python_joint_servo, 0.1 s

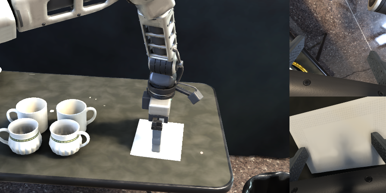R joints 47 106 -116 76 138 -30 -100, 76 -675 17, 3 -4 -100, -64 77 -5, 110. L joints 67 8 -88 114 69 -97 103, 277 -37 127, 0 0 -100, 0 100 0, 110. Torso joints 189. Camera -499 -69 616, 62 -59 -51, -67 -74 4
right.servo_j([0.814, 1.856, -2.020, 1.332, 2.415, -0.526, -1.754])
right.gripper.move(0.110)
left.servo_j([1.176, 0.146, -1.535, 1.981, 1.201, -1.702, 1.804])
left.gripper.move(0.110)
torso.move(0.189)

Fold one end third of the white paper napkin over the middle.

right.servo_j([0.797, 1.890, -1.996, 1.374, 2.390, -0.516, -1.738])
